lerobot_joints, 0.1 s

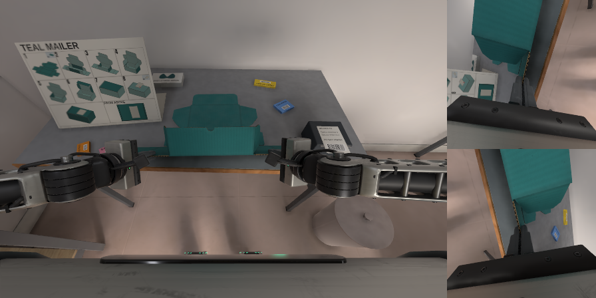R joints 55 62 -97 139 5 -62 2, 371 -148 108, 67 25 -70, 72 1 69, 2. L joints 49 78 -91 140 5 -49 -2, 365 215 109, 68 -23 -70, -72 -1 -70, 2. Torso joints 458. Base. Head 0 56. Camera 111 0 519, 56 0 -83, 0 -100 0
{"right_j1.pos": 55.5, "right_j2.pos": 62.0, "right_j3.pos": -96.9, "right_j4.pos": 139.2, "right_j5.pos": 5.2, "right_j6.pos": -62.3, "right_j7.pos": 1.6, "right_grip.pos": 2, "left_j1.pos": 49.0, "left_j2.pos": 77.7, "left_j3.pos": -91.1, "left_j4.pos": 140.0, "left_j5.pos": 4.8, "left_j6.pos": -49.1, "left_j7.pos": -1.7, "left_grip.pos": 2, "t1.pos": 457.9, "forward.pos": 0.0, "left.pos": 0.0, "turn_left.pos": 0.0, "pan.pos": -0.1, "tilt.pos": 56.1}

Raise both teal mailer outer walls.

{"right_j1.pos": 48.7, "right_j2.pos": 61.2, "right_j3.pos": -98.6, "right_j4.pos": 137.6, "right_j5.pos": -11.3, "right_j6.pos": -62.6, "right_j7.pos": 6.3, "right_grip.pos": 1, "left_j1.pos": 41.6, "left_j2.pos": 76.9, "left_j3.pos": -92.2, "left_j4.pos": 138.0, "left_j5.pos": -15.0, "left_j6.pos": -48.6, "left_j7.pos": 8.3, "left_grip.pos": 0, "t1.pos": 457.9, "forward.pos": 0.0, "left.pos": 0.0, "turn_left.pos": 0.0, "pan.pos": -0.1, "tilt.pos": 56.0}
